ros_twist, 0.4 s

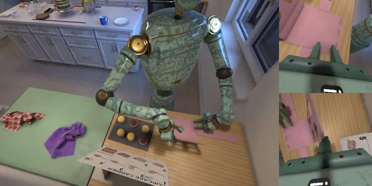R 462 -209 163, 41 30 -86, 75 -64 13, 0. L 393 35 18, -36 -62 -70, -86 51 0, 36. Base. Camera 639 -462 940, -58 21 -79, 39 92 -4

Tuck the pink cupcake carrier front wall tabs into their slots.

right_twist: {linear: {x: -0.086, y: 0.094, z: 0.070}, angular: {x: -0.49, y: 0.21, z: -0.05}}
right_gripper: {position: 0.000}
left_twist: {linear: {x: 0.000, y: 0.000, z: 0.000}, angular: {x: 0.00, y: 0.00, z: 0.00}}
left_gripper: {position: 0.036}
cmd_vel: {linear: {x: 0.000, y: 0.000}, angular: {z: 0.000}}
